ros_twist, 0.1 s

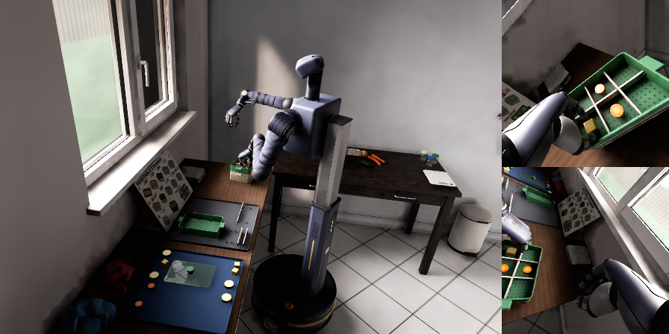R 681 -166 289, 0 0 -100, 22 98 0, 14, tips 15 32 125, 21 61 125, 4 61 126, -12 62 122, -28 63 109. L 464 -40 106, -13 -4 -99, -95 -28 14, 16, tips 14 -25 124, 15 -69 125, 7 -43 69, -10 -41 60, -21 -40 54. Base. Camera -734 1555 1119, 53 -72 -45, -79 -61 5

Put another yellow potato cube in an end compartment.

right_twist: {linear: {x: 0.000, y: 0.000, z: 0.000}, angular: {x: 0.00, y: 0.00, z: 0.00}}
right_gripper: {position: 0.013}
right_thumb: {thumb_x: 0.000, thumb_y: 0.000, thumb_z: 0.000}
right_index: {index_x: 0.000, index_y: 0.000, index_z: 0.000}
right_middle: {middle_x: 0.000, middle_y: 0.000, middle_z: 0.000}
right_ring: {ring_x: 0.000, ring_y: 0.000, ring_z: 0.000}
right_little: {little_x: 0.000, little_y: 0.000, little_z: 0.000}
left_twist: {linear: {x: -0.004, y: -0.009, z: 0.069}, angular: {x: 0.00, y: 0.00, z: 0.00}}
left_gripper: {position: 0.018}
left_thumb: {thumb_x: 0.000, thumb_y: 0.000, thumb_z: 0.000}
left_index: {index_x: 0.000, index_y: 0.000, index_z: 0.000}
left_middle: {middle_x: 0.000, middle_y: 0.000, middle_z: 0.000}
left_ring: {ring_x: 0.000, ring_y: -0.004, ring_z: 0.014}
left_little: {little_x: -0.007, little_y: -0.001, little_z: 0.033}
cmd_vel: {linear: {x: 0.000, y: 0.000}, angular: {z: 0.00}}
